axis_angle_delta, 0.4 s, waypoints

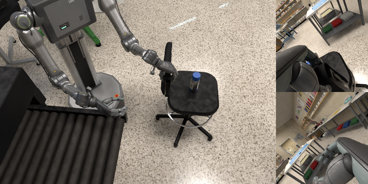R 758 -47 1048, 29 94 -18, 96 -29 0, 44, tips 18 25 148, 25 87 149, 5 87 149, -15 88 145, -33 90 130. L 728 338 927, 2 3 -100, -61 -79 -4, 48, tips 18 -24 148, 25 -89 150, 5 -90 149, -15 -89 145, -33 -90 130. Camera 1396 -335 2145, -48 30 -82, 61 79 -7

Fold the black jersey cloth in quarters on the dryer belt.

right position: 0.0 0.0 0.0; gripper: 4.4; thumb: 0.0 0.0 0.0; index: 0.0 0.0 0.0; middle: 0.0 0.0 0.0; ring: 0.0 0.0 0.0; little: 0.0 0.0 0.0
left position: 0.0 0.0 -0.3; rotation: -0.92 0.19 -0.35 0.6; gripper: 4.1; thumb: 0.0 -0.4 0.0; index: 0.0 0.5 -0.1; middle: 0.0 0.4 0.0; ring: 0.0 0.5 0.0; little: 0.0 0.4 0.0
